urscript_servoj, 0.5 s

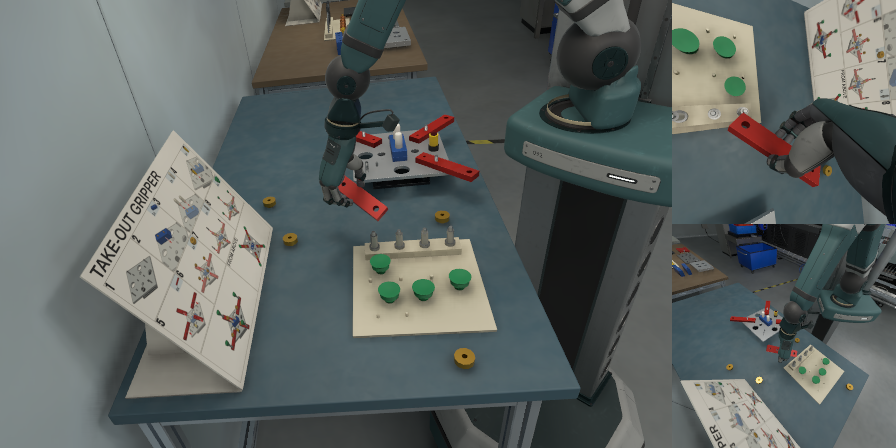R joints 49 28 124 17 -46, 312 -317 124, -49 -9 -87, 87 -13 -48, 27, tips 15 26 124, 24 68 125, 6 68 125. Torso joints 708. Base. Camera 860 272 642, -52 -62 -59, -71 70 -11
servoj([0.8637, 0.4819, 2.1628, 0.2977, -0.8073])
rq_move(184)
set_thumb([0.015, 0.026, 0.124])
set_index([0.024, 0.068, 0.125])
set_middle([0.006, 0.068, 0.125])
set_torso([0.708])
set_base([0.000, 0.000, 0.0000])

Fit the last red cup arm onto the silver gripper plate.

servoj([0.9755, 0.4533, 2.2141, 0.1720, -0.5666])
rq_move(222)
set_thumb([0.016, 0.042, 0.119])
set_index([0.023, 0.061, 0.123])
set_middle([0.006, 0.060, 0.122])
